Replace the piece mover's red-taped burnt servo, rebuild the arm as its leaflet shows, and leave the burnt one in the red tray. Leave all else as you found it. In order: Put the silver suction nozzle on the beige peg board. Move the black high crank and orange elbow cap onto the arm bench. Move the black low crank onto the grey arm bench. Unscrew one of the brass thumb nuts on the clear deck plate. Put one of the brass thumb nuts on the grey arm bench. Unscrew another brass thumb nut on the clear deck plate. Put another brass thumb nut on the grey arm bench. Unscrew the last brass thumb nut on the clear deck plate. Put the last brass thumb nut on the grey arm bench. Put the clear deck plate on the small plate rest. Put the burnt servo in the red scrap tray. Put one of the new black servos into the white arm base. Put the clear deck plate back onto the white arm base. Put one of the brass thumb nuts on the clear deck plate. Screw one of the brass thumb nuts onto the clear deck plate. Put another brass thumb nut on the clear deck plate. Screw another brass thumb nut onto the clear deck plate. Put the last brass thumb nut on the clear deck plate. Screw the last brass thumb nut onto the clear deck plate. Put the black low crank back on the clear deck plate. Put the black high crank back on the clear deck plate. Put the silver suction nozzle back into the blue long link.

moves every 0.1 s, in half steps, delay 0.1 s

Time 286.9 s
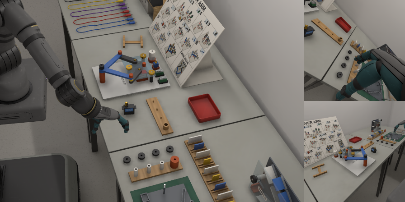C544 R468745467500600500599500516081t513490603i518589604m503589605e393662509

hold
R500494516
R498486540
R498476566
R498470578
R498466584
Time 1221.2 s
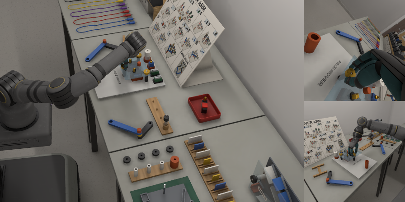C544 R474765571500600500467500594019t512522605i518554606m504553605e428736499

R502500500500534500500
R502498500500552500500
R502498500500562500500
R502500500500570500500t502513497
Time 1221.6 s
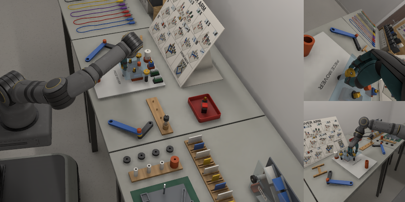C544 R475765571500600500484500599019t512522605i519553606m504553605e425734496

R500500500500572500500t503514496i499489496
R500500500500572500500t503515496m500496498
R502498498502572500500t503516495
R502498498502572498500
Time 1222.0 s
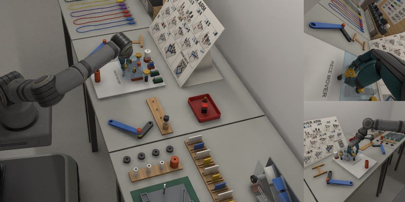C544 R475765571500600499521501598019t512521605i519553605m504552605e418727491

R502498498502572498500m500496499
R502498500500572500500
R502498500500572500500
R502498500500572500500
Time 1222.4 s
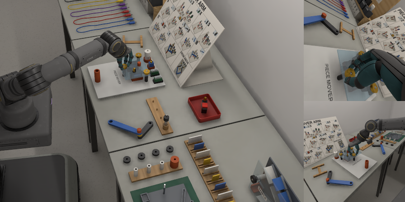C544 R475765571500600500556500583019t512522604i519553605m503552605e408716492

R502498500500572500500
R502500500500572500500
R502500500500572500500
R502498498500572500500t504517496i498488496
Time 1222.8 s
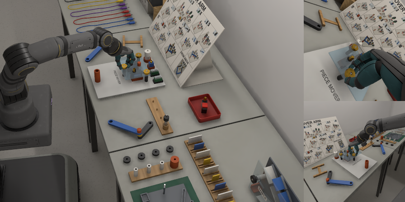C544 R475765571500600500585500552019t512521604i519553605m503552605e396701506

R500500498500572500500t504518495
R502500498500572500500
R500500500500572498500
R502498500500572498500
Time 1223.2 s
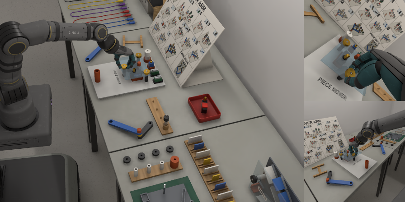C544 R475765571499600500598501521018t512521604i518553605m503552605e390696518

R502498500500572498500
R502498498500572498500
R502500498500572500500
R502500498498572500500
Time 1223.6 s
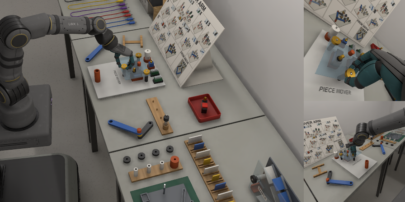C544 R475765571500600501599500484019t512521604i517553605m503552605e389695526

R502500500498574500500e574528498
R500500500498574500500e582536496
R502500500498574500500e588542496
R502500498500572500500e588548500
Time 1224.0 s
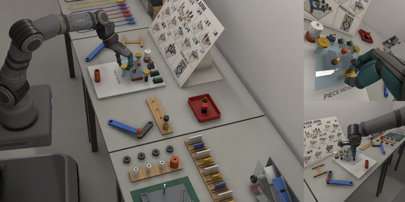C544 R475765571500600500585500448019t512522604i517553605m503552605e399699525

R502500498500570500500e584550508
R502500498500566500500
R502500498498558500500
R502500498498540502500
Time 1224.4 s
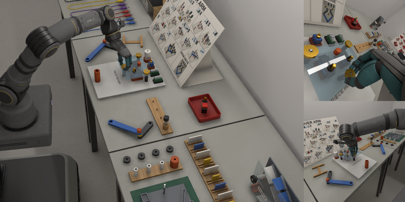C544 R475765571501600501561500421019t511521604i517553605m503552605e411705526

R502500498498524502500
hold
hold
hold
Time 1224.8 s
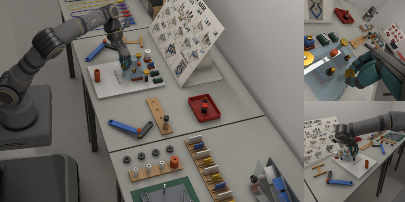C544 R475765571500600500549499413019t511521604i517553605m503552605e415708529

Rt504517496
Rt502508498i500494498m500498499
Rt500499500i500501500m500501500
hold
Rt500499500i500502500m500502500
Rt501499500i500502500m500503500
Rt501497500i500504500m500504500
Rt501493500i500509500m500509500
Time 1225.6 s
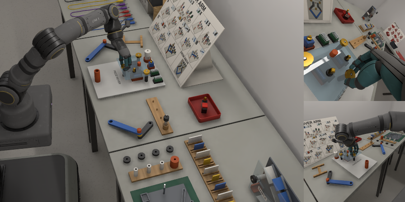C544 R475765571500600500549499413023t511519605i518555606m503554605e415709529

Rt502493500m500508500
Rt501497500
Rt501501500
R500500500
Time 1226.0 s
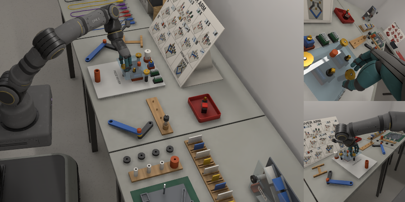C544 R475765571500600499549500413037t512514605i518564606m503563605e415709529

hold
R500494500
R498486498
R498480498500490500500
R498478498500474500500
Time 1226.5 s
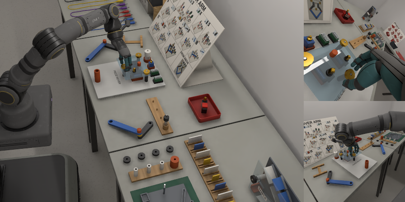C544 R475764571500600500549500413037t513515605i518564606m503563605e415709529

R500484498500450500500
R500490498502428500500
R500494498502412500500
R500496500500404500500
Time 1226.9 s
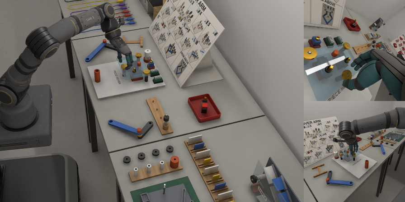C544 R475762571500600500570500428036t513515605i518564606m503563605e411705525

R500498500500400500500
R502500502500398500500e462494424
R502500500500398500500
R500498500500400500500
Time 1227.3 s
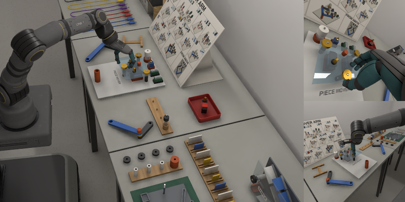C544 R475762571500600500598500480037t513515605i518564606m503563605e401702513

R500498500502400500500e514548396
R500496500502400500500
R500498500502398500500
R500498500502398500500e548592412
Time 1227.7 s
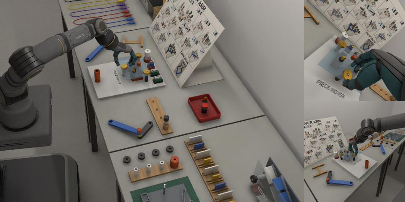C544 R475762571499600500597501526036t513515605i518564606m503563605e403707501

R500498500502400498500
R500500498500400500500e562608444
R500500500500400500500
R500502498500398500500
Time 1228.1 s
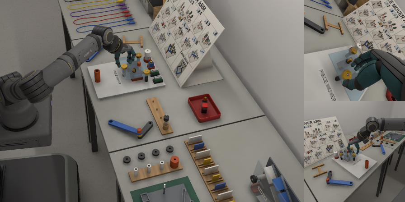C544 R475761571500600500570500571036t513515605i518564606m503563605e410721489

R500502498500398500500e558574506
R498502500500398500500e550548524
R500502500500398500500e544520540
R500500500500398500500
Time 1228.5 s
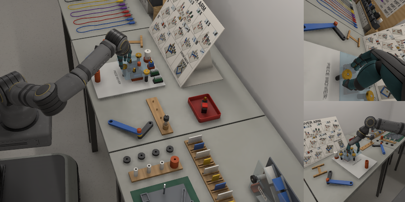C544 R474762571500600499518501598036t513515605i518564606m503563605e421734490

R500498500502406500500e542506558
R500498500502420500500e536500556
R500504500500442500500
R500510500500466500500
